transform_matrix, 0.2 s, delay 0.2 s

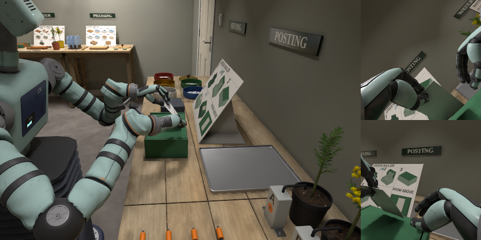R 587 -42 948, 29 71 -64, 94 -11 31, 13, tips 13 26 105, 17 52 106, 3 52 105. L 564 47 998, 74 -8 -67, -67 8 -74, 0, tips 12 -33 103, 16 -41 105, 4 -42 105. Base. Camera 497 -754 1318, 13 89 -44, 99 -14 1
right matrix: -0.147 0.945 0.293 0.587 0.690 -0.114 0.714 -0.042 0.708 0.308 -0.635 0.948; gripper: 0.013; thumb: 0.013 0.026 0.105; index: 0.017 0.052 0.106; middle: 0.003 0.052 0.105
left matrix: -0.107 -0.667 0.738 0.564 -0.994 0.076 -0.076 0.047 -0.006 -0.741 -0.671 0.998; gripper: 0.000; thumb: 0.012 -0.033 0.103; index: 0.016 -0.041 0.105; middle: 0.004 -0.042 0.105
base: 0.000 0.000 0.000

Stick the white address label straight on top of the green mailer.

right matrix: -0.147 0.945 0.293 0.587 0.691 -0.113 0.714 -0.041 0.708 0.307 -0.636 0.948; gripper: 0.014; middle: 0.003 0.053 0.106
left matrix: -0.120 -0.635 0.763 0.535 -0.993 0.080 -0.089 0.044 -0.005 -0.768 -0.640 0.956; thumb: 0.014 -0.046 0.098; index: 0.016 -0.032 0.101; middle: 0.004 -0.038 0.103
